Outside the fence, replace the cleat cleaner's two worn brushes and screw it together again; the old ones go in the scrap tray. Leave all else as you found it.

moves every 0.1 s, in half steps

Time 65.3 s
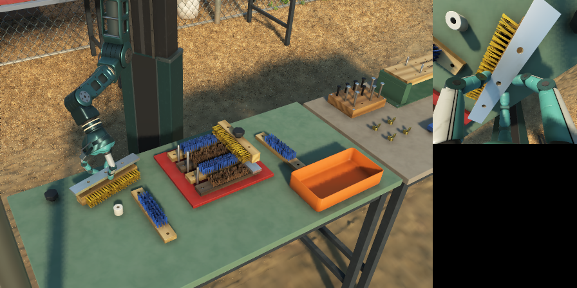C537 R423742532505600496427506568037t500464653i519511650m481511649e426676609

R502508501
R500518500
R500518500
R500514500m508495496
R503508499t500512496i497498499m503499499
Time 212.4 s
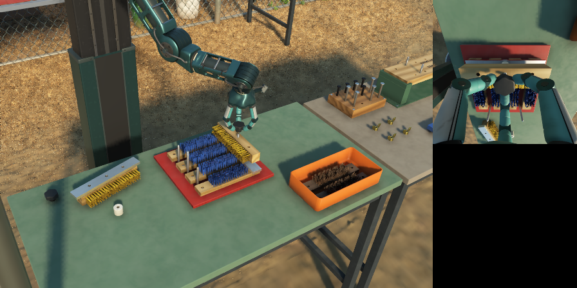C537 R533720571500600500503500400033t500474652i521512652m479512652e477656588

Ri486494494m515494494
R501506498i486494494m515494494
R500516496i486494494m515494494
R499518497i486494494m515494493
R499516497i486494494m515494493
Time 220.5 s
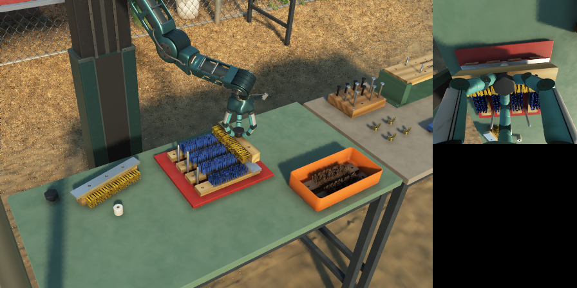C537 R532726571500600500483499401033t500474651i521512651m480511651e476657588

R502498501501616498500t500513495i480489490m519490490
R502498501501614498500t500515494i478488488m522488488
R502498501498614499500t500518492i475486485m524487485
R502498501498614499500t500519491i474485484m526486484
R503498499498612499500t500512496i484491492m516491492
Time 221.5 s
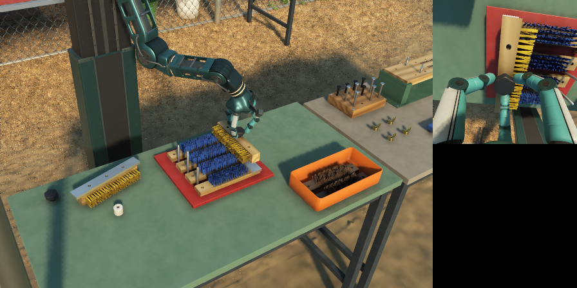C537 R532726571500600500403500476038t500471651i523513652m477513652e458670601

R501502498500386500500t500501500
R500502500500384500500
R500500500502384501500m502499499
R499500502502384501500
R499500502502384501500t500498501i498499501m501500500
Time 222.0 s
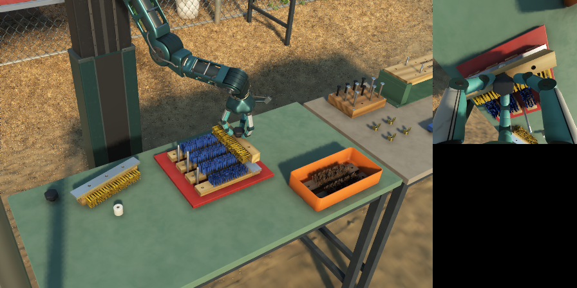C537 R533726571501600499472499404038t500471652i523513652m477513652e470662591

R499500502501384503500t500503499i495497498m506497498
R499498502503406503500t500512496i484491493m516491493
R499498502503488503500t500521491i476486485m525485485
R499500502502568501500t500521491i475486485m525485485
R497498501500606500500t500514495i484491492m518490491
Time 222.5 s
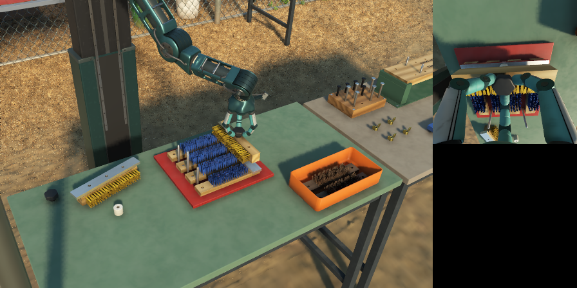C537 R533726570500600500488500401032t500473651i520511651m480512651e477656587

R497498501501614498500t500516494i482490491m520489490
R499498502500616500500t500518492i479488488m522487487
R501500503500614500500t500520491i477486486m525486485
R501500503498614499500
R501498503498614499500t500514494i483490491m518489490
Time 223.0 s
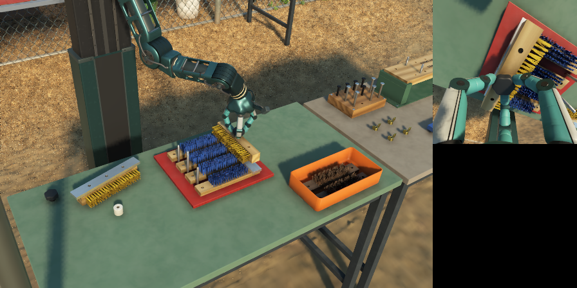C537 R532726571499600500408499461032t500473651i520512651m480512651e461668597

R502498501498612499500t500504499i495497498m505497498
R504498500499594497500t500499500i501500500m499500500
R503498499499520497500t500498500i501501500m499501500
R503500499500440500500
R501502498499398502500
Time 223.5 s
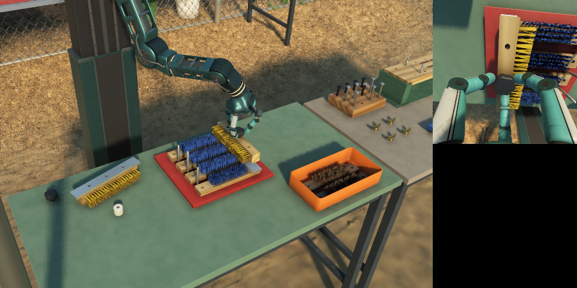C537 R532726571500600500401500489037t500471651i522513652m477513652e458671601

R501502498500388500500
R501500498500386500500t500502500
R500498500502384501500
R499500502502384501500
R500500500502386501500t500498501i502501501m499501500
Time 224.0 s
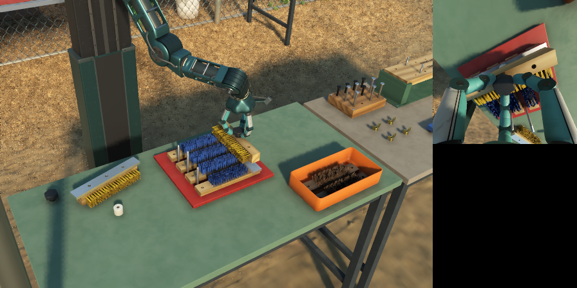C537 R533726571501600499459500409037t500472652i522513651m477513652e470662591

R500500500501386503500t500506498i493496497m508495497
R499498502501396503500t500515494i482490491m519489491
R499498502502470501500t500522490i474485485m526485485
R499498502500556500500
R499498502500604500500t500520491m524486486
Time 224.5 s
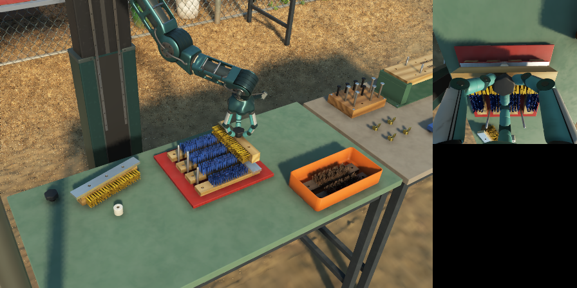C537 R533726571500600500492500400032t500473651i520512651m480512651e478656587

R499498502501614498500
R499498502501614498500
R500498500500614500500
R502498501498614499500
R502498501498614499500t500516494i480488490m519489490
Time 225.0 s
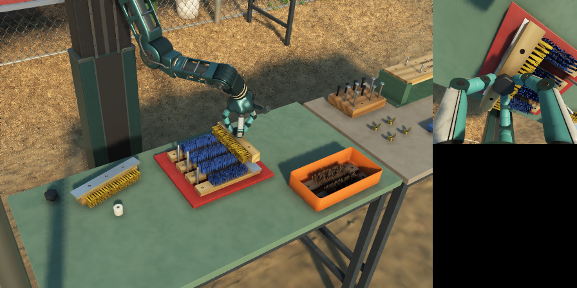C537 R532726571499600500410499457032t500474651i520512651m480512651e462668597

R502498501499612497500t500506498i492495497m508495497
R503498499499604497500t500499500i501500500m499500500
R503498499498538499500t500499500
R503500499500454500500t500499500
R501500498500402500500i500500499
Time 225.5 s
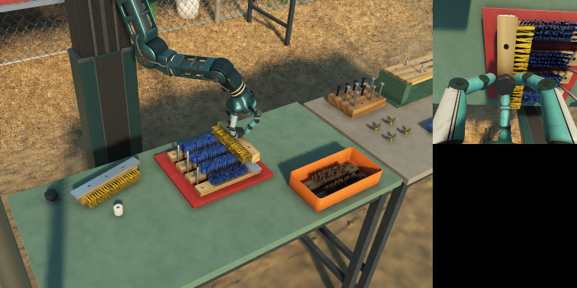C537 R532726571500600500401500483037t500472651i522513651m477513652e457671602

R501500498500388500500
R500500500502384501500
R500500500502384501500
R500500500502384501500t500501500m502499499
R500500500502384501500t500498501i503501502m499501501
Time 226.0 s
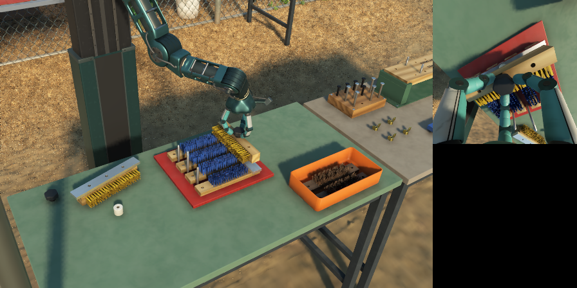C537 R533726571501600499465499407037t500471652i522513651m478513651e469663591

R499500502502384501500i499500502m498501501
R499500502501386503500
R499498504503420503500t500502500i499499500m501499500
R499496502502464501500t500511497i488493495m513492495
Rt500520492i478488488m523487488
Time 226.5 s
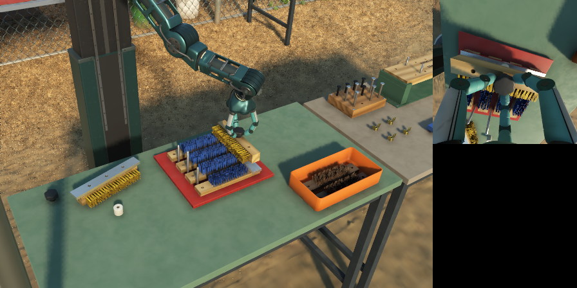C537 R533726571501600500532500405034t500473652i521512652m479512652e483651586

Rt500521490i474485484m526485484
Rt500514494i482490490m518490491
Ri481489490m518490491
R500498500500514500500t500517493i478487487m522488488
R500498500500556500500i477487487
R498498499500594500500t500518492m523487487
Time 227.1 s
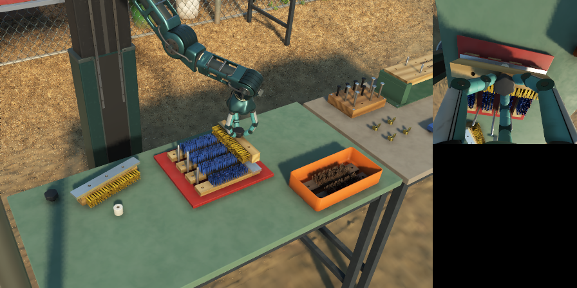C537 R533726571500600500515500401033t500474651i521512651m479512651e480654587

R498498499500612500500i477487487m524487487
R498498499500614500500t500520491i475486485m525486485
R500498500500614500500m525486485
R500498500498614499500m525486485
R500498500498614499500m526486485
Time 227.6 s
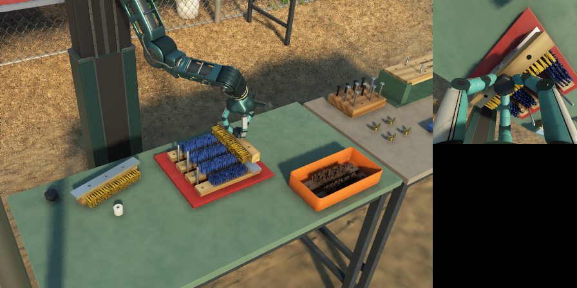C537 R532726571499600500423499436032t500474651i521512651m479512651e464667595

R500498500499612497500t500513494i483490491m517490491
R500498500499610497500t500503499i496498498m504498498
R502498501499590497500t500499500i501500500m499500500
R503498499500512500500t500499500i501501500m499501500
R500500500500434500500t500498500i501501500m499500500
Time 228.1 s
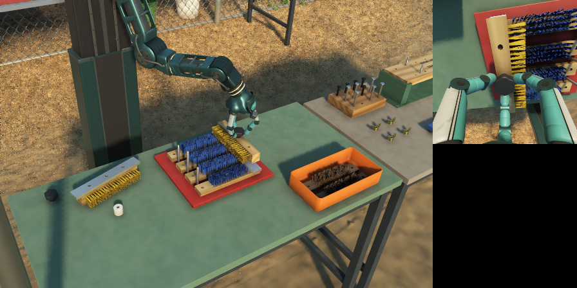C537 R533726571500600500400500504037t500473652i523513652m477513652e457671603

R498502499500396500500
R500502500502388501500
R501500498502386501500
R501498498500386500500
R502500501500386500500
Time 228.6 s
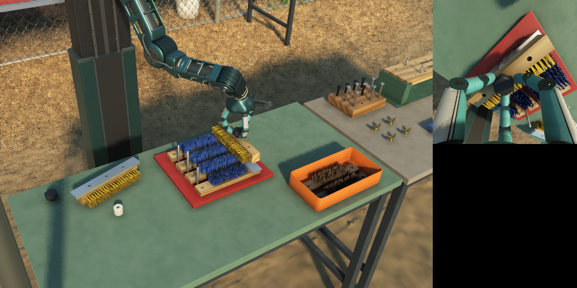C537 R532726571500600499443500418038t500471652i523513652m477513652e467664593

R502500501502386501500t500498501i499499501m501499501
R500498500502386501500t500502500i496498499m503498499
R499498502502402501500t500511497i485492494m514492494
R499500502500480500500t500521491i476486486m524486486
R499500502500564500500t500519492i476486486m522487488
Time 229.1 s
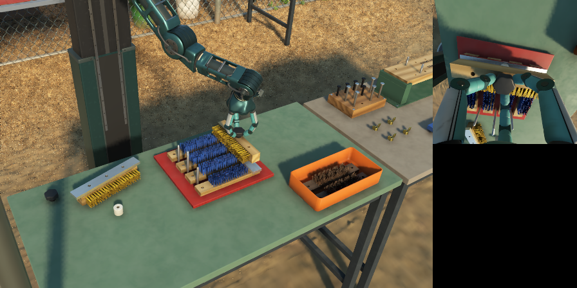C537 R533726571500600500522500402034t500473652i521512652m479512651e480654587

R499498502500606500500t500519492i476486486m523487487
R499498502500614500500t500520491i475485485m524486486
R499498502500614500500
R502498501500616500500
R502498501499616497500
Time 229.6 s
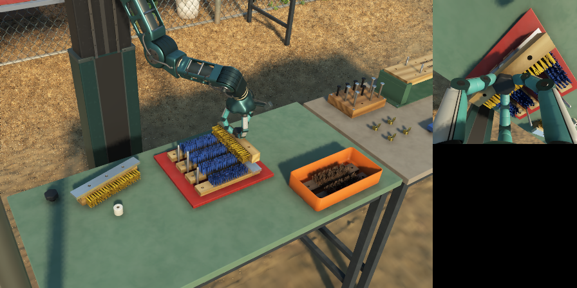C537 R532726571499600500426499433032t500473651i520512651m480512651e464666595

R502498501497614497500t500515494i481489490m519489491
R502498501498612499500t500505498i493496497m507496497
R503498499500600500500t500499500i501500500m499500500
R503498499501528498500t500499500
R503500499499446497500t500498500i501501500m499500500
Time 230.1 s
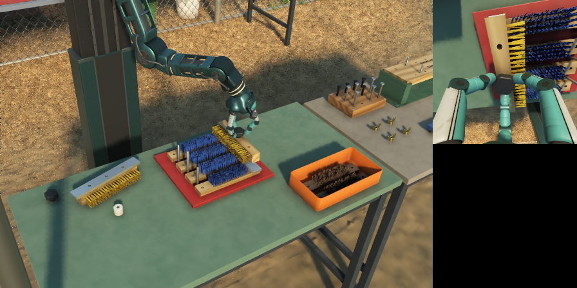C537 R532726571500600500400500510035t500472652i522513652m478513652e457671603

R501502498500400500500m500500499
R501502498500388500500t500499500
R500500500502384501500t500501500m501499499
R500500500502384501500t500502500
R502498501502384501500
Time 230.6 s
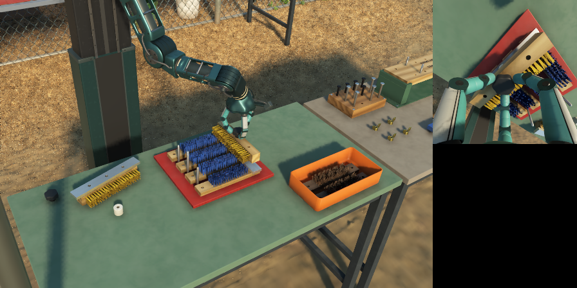C537 R533726571500600499439499421037t500471652i522513652m477513651e466665593

R499498502502384501500t500498501i500500501m498501501
R499498502502384501500t500501499i498499499m501499500
R499500502502392501500t500510496i487492494m512493495
R499498502502462501500t500520492i477487487m522487488
R499500502501550503500t500522491i474485485m524486486
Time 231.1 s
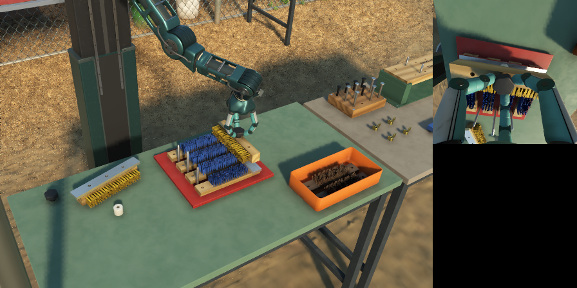C537 R533726571501600500522499402034t500472651i521512651m479512651e480654587

R497498501500600500500
R497498501500614500500
R499498502500614500500
R499498502500614500500m523487487
R499498502499614497500
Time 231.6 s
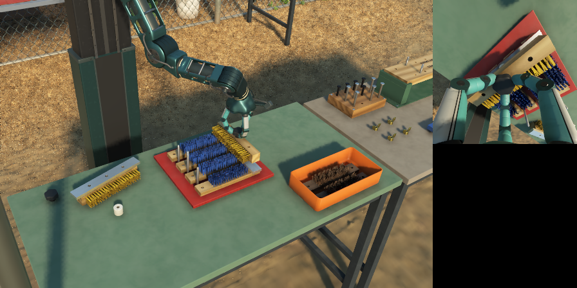C537 R532726571499600500429499430032t500473651i520511651m480512650e465666594

R501498503499614497500t500517492i479488488m520488489
R502498501500612500500t500507497i491495496m509495496
R502498501500608500500t500499500i501500500m499500500
R503498499499546497500t500499500
R503500499499460497500t500499500i501500500m499500500
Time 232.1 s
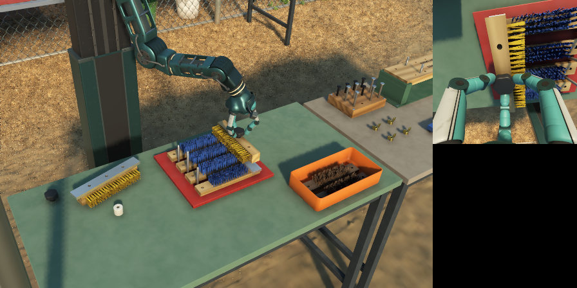C537 R532726571500600500400500507036t500472651i522512651m478513651e456671603

R501500498500406500500
R501500498502390501500
R502500501502386501500m501499499
R502500501502384501500
R500500500502384501500
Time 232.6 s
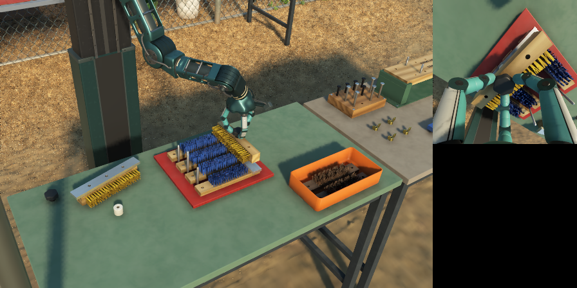C537 R533726571500600499428500430037t500471651i522513651m477513651e466665593

R500500500502386501500t500498501i501501501m498501501
R499500502502386501500t500500501i499499501m497502502
R499500502501386503500t500507498i491495496m508495497
R499498502501414503500t500517494i480488490m520489491
R499498504502460501500t500522490i473485484m527485485
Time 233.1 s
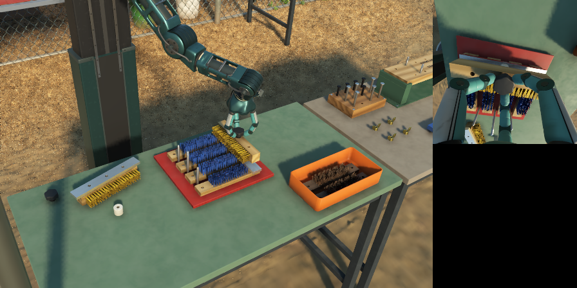C537 R533726571500600500528500404034t500473652i520512651m479512651e482652586

Rm523487487
hold
hold
R497498501499530502500
R497498501499574502500
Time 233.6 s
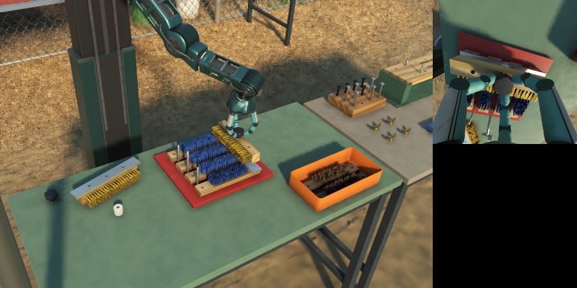C537 R533726571500600500530500405032t500473651i520511651m479512650e482652586

R497498501500606500500
R497498501501614498500t500517493i479488488m519489490
R499498502501614498500t500519492i477486486m521488488
R499498502498616499500t500520491i476485485m523487487
R499498502498616499500i476485485
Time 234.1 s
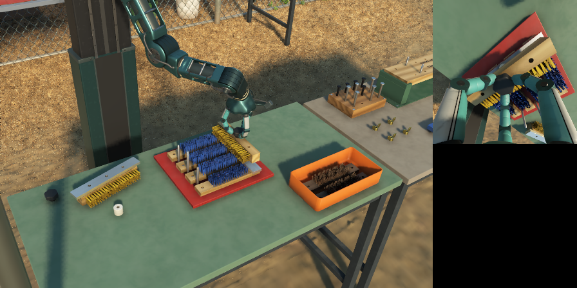C537 R532726571499600500432499427032t500473651i520511651m479512650e466666594

R501498503499614497500t500519492i477486486m522487488
R501498503499612497500t500509496i488493494m511494495
R502498501501610498500t500499500i499500500m501500500
R503498499501562498500t500499500i501500500m499500500
R503498499498478499500t500499500i501501500m499501500
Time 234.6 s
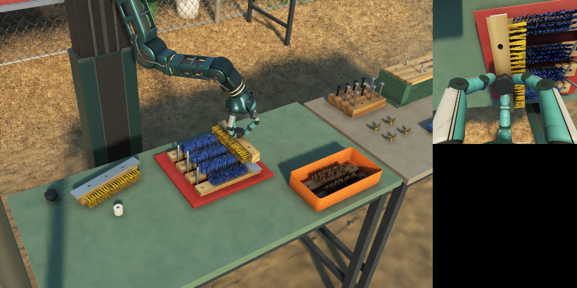C537 R532726571500600500400500508036t500472651i521512652m478513651e456671603

R503500499497414501500
R503500499500390500500
R501500498502386501500
R500500500502386501500t500501500m501499499
R500500500502386501500
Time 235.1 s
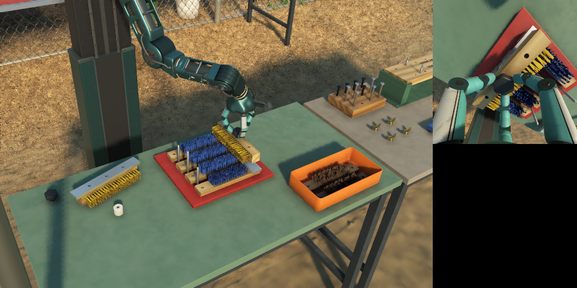C537 R533726571500600499426499433037t500471651i522513652m477513651e465666594

R500500500502386501500t500502500
R500498500502386501500t500501500i498499499m501499500
R500498500502386501500t500510497i487492495m511493496
R499498502502428501500t500518493i477487488m521488490
R499500502500516500500t500521491i474485485m523487487
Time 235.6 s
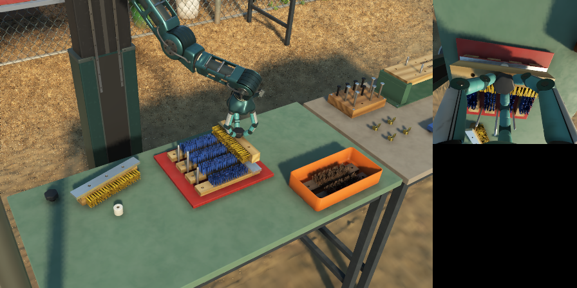C537 R533726571500600500520500402033t500473652i520512651m480512650e481653586

R499500502500584500500
R497498501500612500500t500518492i479487488m520489490
R499500502500616500500t500520491i476486486m522487488
R501500503500616500500
R501500503501616498500m522487487
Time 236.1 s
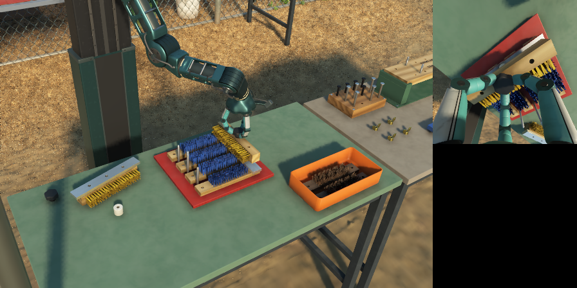C537 R532726571499600500443499418032t500473651i520511651m480512650e466665593

R501500503499616497500
R502500501498614499500t500511496i486492493m513492494
R502500501498610499500t500501500i499499500m501499500
R503498499499576497500t500499500i501500500m499500500
R503500499499494497500t500499500i501501500m499501500
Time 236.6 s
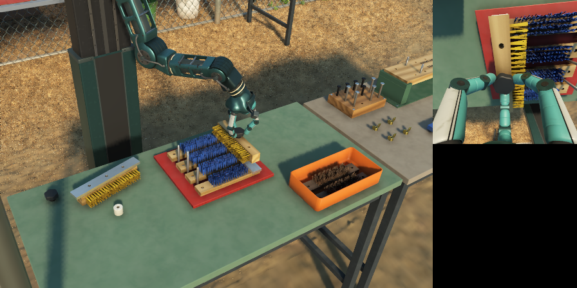C537 R532726571500600500400500504034t500472652i521512652m479512651e456671603

R503502499500424500500t500499499
R501500498500394500500
R501500498502386501500
R502500501502386501500
R502498501502386501500
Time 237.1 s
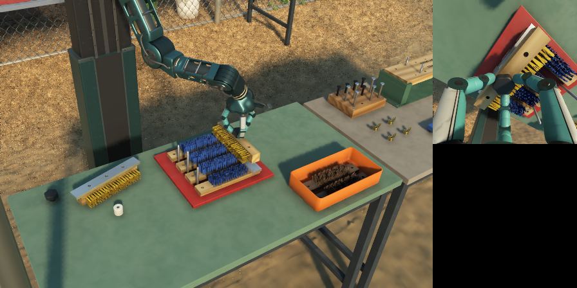C537 R532726571500600499423500436037t500471651i522513652m477513651e465666594

R500498500500386500500m501499499
R500498500502386501500t500501501i502501501m501499501
R502500501502386501500m497502502
R502498501502414501500t500499501i499499500m499501501
R500498500500498500500t500508497i486492494m511494495
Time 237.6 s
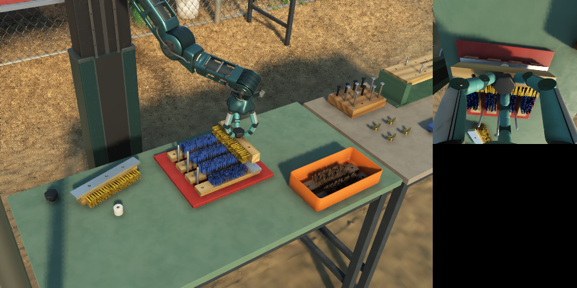C537 R533726571500600500515500401039t500471652i524514652m477513652e481653586

R500500500500574500500t500517493i476486487m523487488
R497500501500608500500t500522490i473485484m527485484
R497500501500614500500t500520491i475486485m526485485
R497500501500616500500
R499500502501616498500
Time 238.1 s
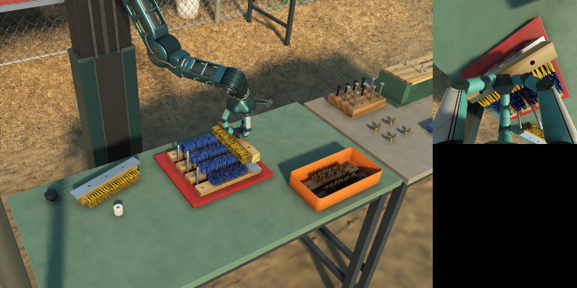C537 R533726571499600500438499421032t500474651i519511651m479512651e467664593

R499500502499616497500
R499498502498614499500t500513495i483490492m517490492
R501500503498612499500t500503499i496498498m504497498
R502498501499592497500t500499500i501500500m499500500
R502500501499516497500t500498500m499501500
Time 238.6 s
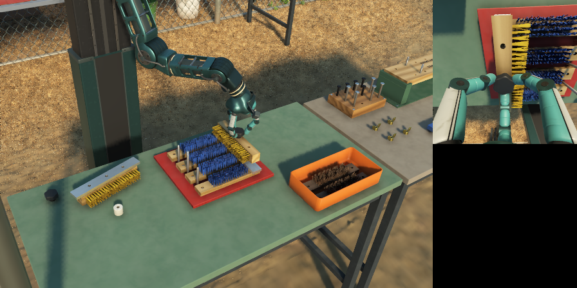C537 R532726571500600500400500506035t500473651i521512651m478513651e457671603

R502502501498442499500
R501502498500406500500
R503500497500398500500t500501501i502501501m501500501
R503498499500396500500t500499501i500500501m499500501
R502498501501406498500t500507498i489494496m511494496
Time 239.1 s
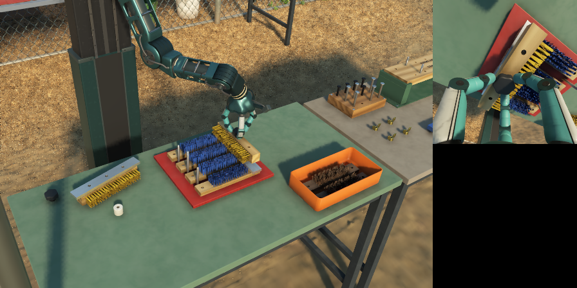C537 R532726571500600500417500444037t500471652i523513652m477513652e463667596

R500498500501442498500t500516494i478487489m521488489
Rt500521490i472484483m527484484
Rt500519491
hold
hold
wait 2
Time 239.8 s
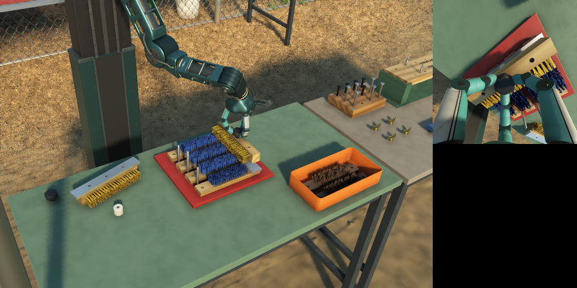C537 R532726571500600500441500420032t500475651i521512652m480512651e466665593

hold
R500498500500540500500t500522490i469482480m529484481
R500498500500582500500t500524488i467481477m532482478
R500498500500602500500t500525487i466481476m533482477
R500498500500604500500
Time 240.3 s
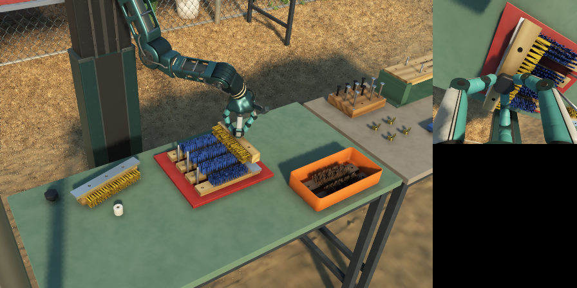C537 R532726571500600500407500464031t500474651i520512651m480512651e461669598

R500498500500606500500
R500498500500600500500
R503498499499564497500
R503498499499528497500
hold
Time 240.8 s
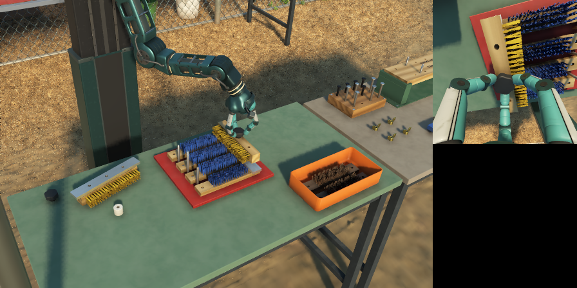C537 R532726571501600499401501517031t500474651i520511651m480512651e456672604

hold
R503498499502502501500t500520491i474485484m526485485
R503498499502500501500t500507497i491495496m509495496
Rt500499500i501500500m499500500
Rt500499500
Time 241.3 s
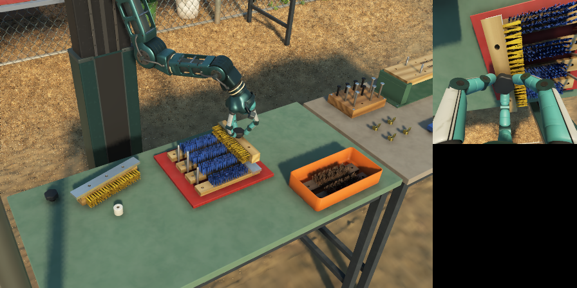C537 R532726571500600500401500516034t500473651i520512652m478512652e456671604

R503500499500502500500t500498500i501501500m499500500
Rt500498500i502501500m500500499
Rt500496500i503502500m498501499
Rt500498500
R498496499t500501500
R496472500t500501500
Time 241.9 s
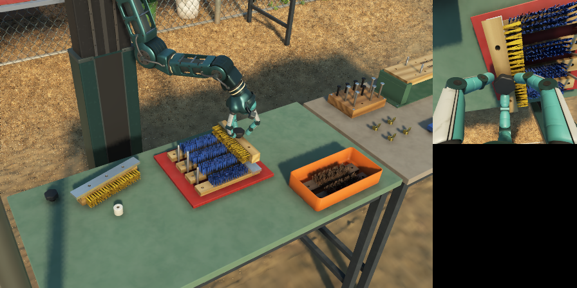C537 R533726571500600500401501517042t500470651i524514652m475514651e456671604

R488446498500502500500t500498501i504503500m497502501
R462444487500506500500t500491501i510506500m491505501
R430462475500512500500t500490501m491505501
R408488466502514501500
R400508464502514501500
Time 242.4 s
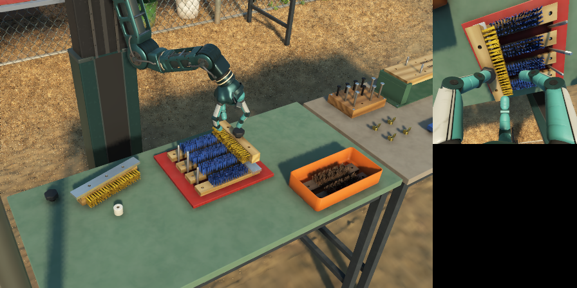C537 R522715567501600499403501522059t500462652i533519652m468519652e448674605

R400518465499514502500
R400522465499516502500
R400520464500516500500
R400520464500516500500
R400520464497514501500
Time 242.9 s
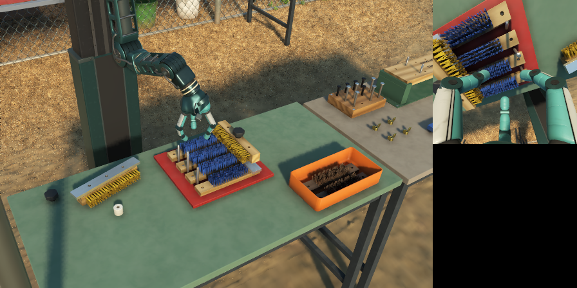C537 R493720556502600500407502537063t500460652i534520652m466520652e434676612

R400520464497514501500
R400520464500516500500
R402520464500516500500
R402520464499514502500
R400518464499514502500
